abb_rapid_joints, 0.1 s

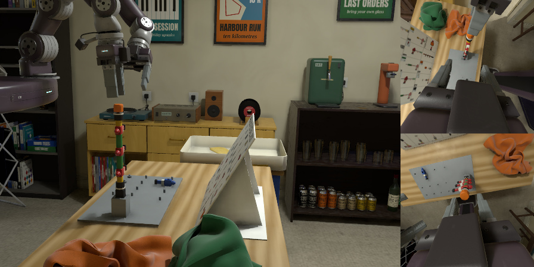R joints -8 19 8 109 0 39 9, 446 -133 360, 9 1 -100, 0 -100 -1, 46. L joints -7 27 6 108 -123 -49 55, 448 -1 370, 1 -64 -77, -100 -1 0, 70. Torso joints 874. Base. Camera 797 -1168 466, -12 97 -20, 99 12 2
T_ROB_R: MoveAbsJ [-8.4,19.1,8.1,108.6,-0.3,39.2,8.7], vmax, fine, tool0;
T_ROB_R: g_MoveTo 45.9;
T_ROB_L: MoveAbsJ [-6.9,27.4,6.3,107.5,-122.8,-49.3,54.5], vmax, fine, tool0;
T_ROB_L: g_MoveTo 69.9;
Set_torso [874.5];
Set_base [0.0,0.0,0.0];

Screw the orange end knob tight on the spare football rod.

T_ROB_R: MoveAbsJ [-9.3,22.1,7.1,105.0,0.0,44.6,8.9], vmax, fine, tool0;
T_ROB_L: MoveAbsJ [-7.0,27.3,6.3,107.6,-122.8,-49.3,54.5], vmax, fine, tool0;
Set_base [0.2,-0.1,0.0];
